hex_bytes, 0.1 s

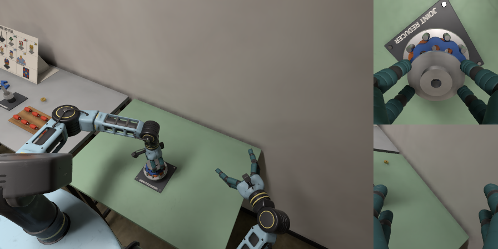R 195 683 423, -29 20 94, 84 -42 35, 112, tips 19 -66 131, 19 66 131, -19 66 131, -19 -66 131. L -121 896 560, 0 100 0, -45 0 90, 56, tips 19 36 131, 19 -36 131, -19 -35 131, -19 36 131. Base. Camera 997, 2 75 67, 100 -3 0

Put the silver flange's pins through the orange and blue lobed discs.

8008008008008008000008008008008008008008008008008008008007FF801839800800800A00800800800800800800800800800800800800800800800
